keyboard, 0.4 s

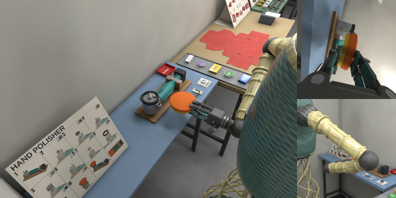R 198 827 756, -80 0 60, 0 -100 0, 35. Base. Camera 929, -3 71 71, 100 4 0

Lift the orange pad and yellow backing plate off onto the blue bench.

> d3 f49 s1 x35
